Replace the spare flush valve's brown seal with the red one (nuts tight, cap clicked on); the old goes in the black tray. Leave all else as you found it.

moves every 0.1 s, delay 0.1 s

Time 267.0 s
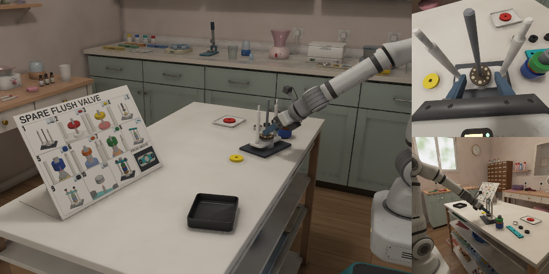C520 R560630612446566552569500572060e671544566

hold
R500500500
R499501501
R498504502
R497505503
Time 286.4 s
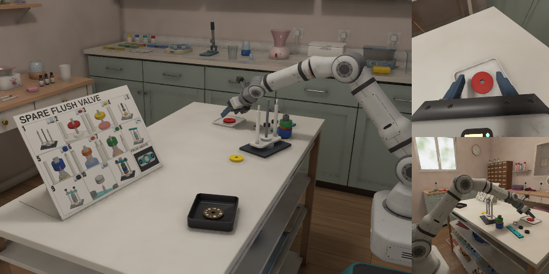C520 R526639691453566558578501563067e624568604

hold
R501502500
R501504501
R501506501
R501506501
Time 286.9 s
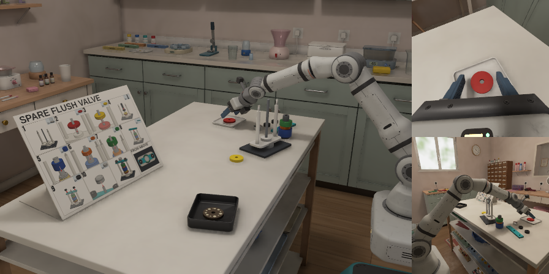C520 R527640691453566558578500563067e624569604

R501506501
R501505502
R501505501
R501505500
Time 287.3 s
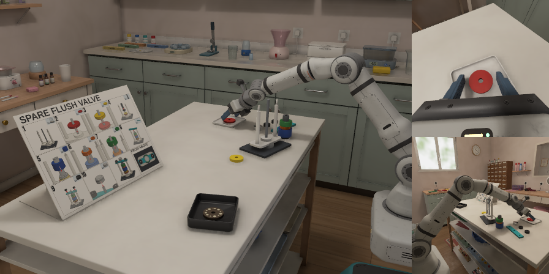C520 R527643692453566558578500563067e623569605

R501505500
R500504500
R500504500
hold
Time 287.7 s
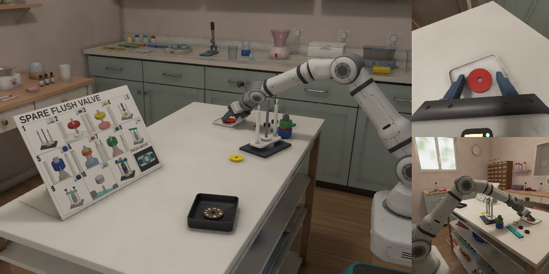C520 R527645692453566558578501563067e623570605

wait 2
R500500500500500500460
R500500500500500500460
R500500500500500500460
R501499500500500500460
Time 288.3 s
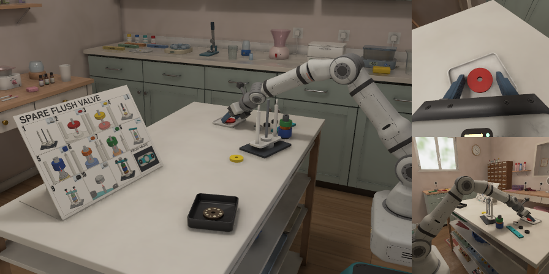C520 R527645692453566558578500563065e623570605

R501499500500500500460
R500499500500500500490
R500500499500500500490
R500500499500500500490
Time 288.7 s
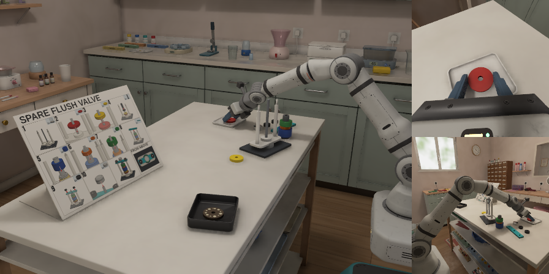C520 R527645692453566558578500563053e623570605

hold
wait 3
R500495501
R500489501
R501487500
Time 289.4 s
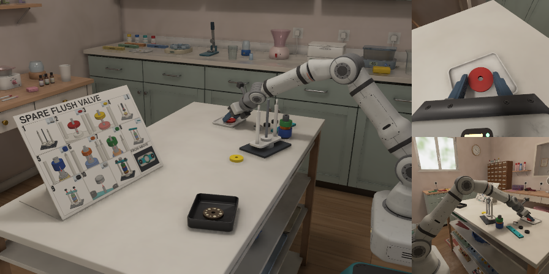C520 R527645692453566558578500563053e623570605

R501488499
R501486500
R501481500
R501475499
